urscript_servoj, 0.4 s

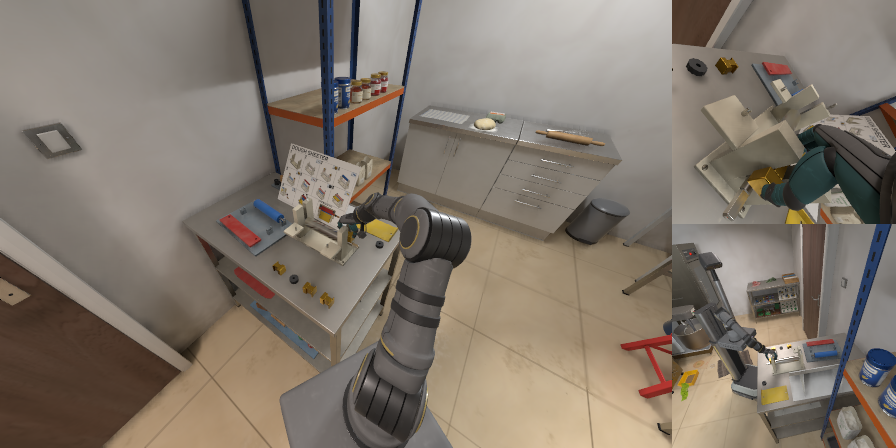R joints 55 35 31 94 22 31 -81, 539 -187 129, 8 -13 -99, 88 48 1, 34, tips 13 16 104, 17 62 105, 4 63 105. Torso joints 582. Base. Head -26 42. Camera 15 121 721, 67 -33 -67, -44 -90 0
servoj([0.9567, 0.6181, 0.5438, 1.6371, 0.3779, 0.5326, -1.4065])
rq_move(146)
set_thumb([0.013, 0.016, 0.104])
set_index([0.017, 0.062, 0.105])
set_middle([0.004, 0.063, 0.105])
set_torso([0.582])
set_base([0.000, 0.000, 0.0000])
set_head([-0.4555, 0.7333])

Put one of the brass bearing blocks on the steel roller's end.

servoj([0.9612, 0.6431, 0.5484, 1.6489, 0.3803, 0.5015, -1.4269])
rq_move(192)
set_thumb([0.016, 0.050, 0.092])
set_index([0.017, 0.039, 0.098])
set_middle([0.003, 0.049, 0.101])
set_base([0.000, 0.000, 0.0001])
